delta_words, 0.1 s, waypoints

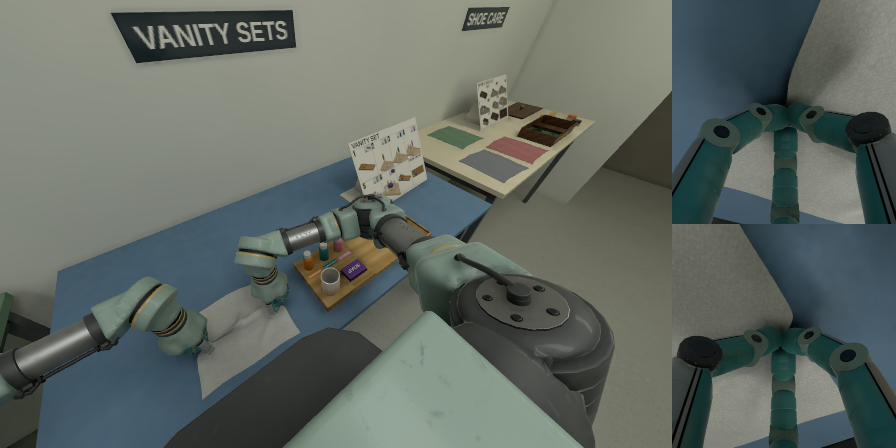R -171 623 302, 0 100 1, 90 0 -44, 1, tips 0 -11 145, 5 3 147, -8 4 145. L -339 624 186, 0 100 0, -8 0 100, 2, tips 0 10 145, 4 -2 147, -11 -5 146. Base. Camera 639, 0 70 71, 100 0 0

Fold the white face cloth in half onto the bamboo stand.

R down 3 ccw 1 close 1t500511495i483489488m515492491 L right 1 down 2 away 1 cw 1 close 2t500490494i484509488m516509490 B500500499
